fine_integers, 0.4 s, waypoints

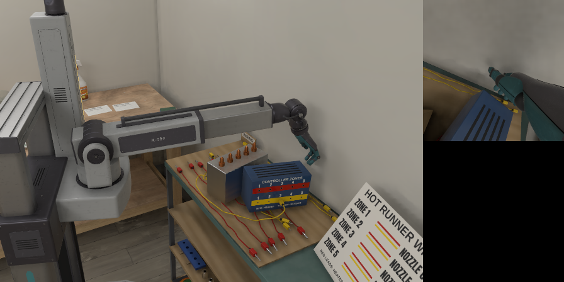R 796 93 1028, -31 -3 -95, 95 9 -31, 0, tips 64 96 80, 24 89 110, 5 93 116, -14 87 111, -33 77 96. Base. Camera 249 -1257 1884, 13 87 -48, 99 -14 1
79560,9265,102823,-19539,-21608,3450,0,6410,9581,7997,2373,8861,10997,491,9259,11570,-1365,8697,11094,-3299,7659,9584,0,0,0

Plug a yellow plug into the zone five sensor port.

79557,9178,98596,-19545,-21615,3442,0,6431,9551,7922,2362,8924,10976,496,9243,11568,-1359,8681,11093,-3307,7643,9583,3,-18,1
